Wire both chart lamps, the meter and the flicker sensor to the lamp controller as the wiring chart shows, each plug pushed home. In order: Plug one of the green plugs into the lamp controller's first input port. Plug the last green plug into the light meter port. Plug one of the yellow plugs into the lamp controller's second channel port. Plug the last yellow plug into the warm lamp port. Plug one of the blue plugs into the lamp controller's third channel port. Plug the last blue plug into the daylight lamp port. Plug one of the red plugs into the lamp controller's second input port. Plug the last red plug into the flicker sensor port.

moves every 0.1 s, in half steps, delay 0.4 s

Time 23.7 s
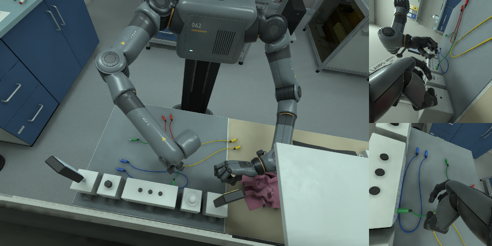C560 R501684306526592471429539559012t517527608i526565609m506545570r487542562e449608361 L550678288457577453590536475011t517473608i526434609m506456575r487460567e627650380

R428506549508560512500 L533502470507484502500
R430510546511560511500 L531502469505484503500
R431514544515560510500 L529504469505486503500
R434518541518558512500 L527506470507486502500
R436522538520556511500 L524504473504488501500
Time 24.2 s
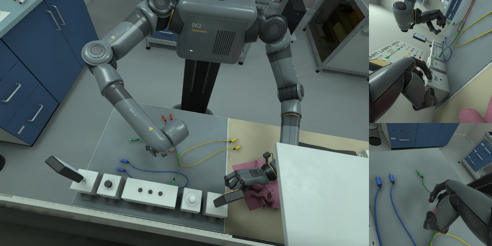C560 R484682322497595468463528589011t517527608i526565609m506544574r487540567e437606368 L561680280463580452592538493011t517473608i526434609m506456575r487460567e628648379

R439526535520552511500 L519502478502490501500
R446524531519546509500 L516502483502492501500
R459518526514536506500 L514500484502492501500
R474512518510524506500 L513500486502494501500
R488506508 L507500494
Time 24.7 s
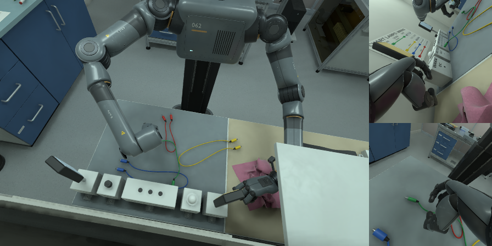C560 R465687334475596491514513598011t517527608i526565609m506544575r487540567e429609375 L568681272467581452591540506011t517473608i526434609m506456575r487460567e627647377

hold
R500500500500500500500
hold
R498510501500496500500
R492532500500490500500
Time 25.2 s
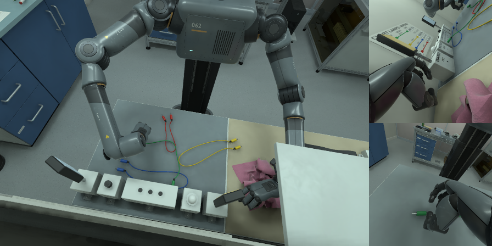C560 R457691339469595507536505593011t517527608i526565609m506544575r487540567e427612379 L571681269469582452590541512011t517473608i526434609m506456575r487460567e627646375

R488544501500488500500
R492542500500490500500
R496532499
R500526500
R500520500
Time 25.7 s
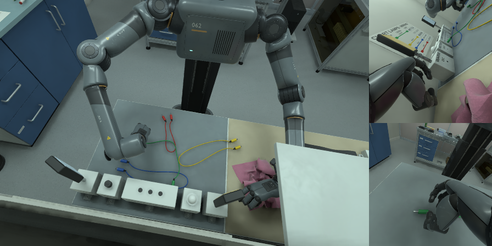C560 R456695339469595506532504595011t517527608i526565609m506544575r487540567e427613379 L571681269469582452590541512011t517473608i526434609m506456575r487460567e627646375

hold
hold
Rt500500501
hold
Rt500504500i500495500
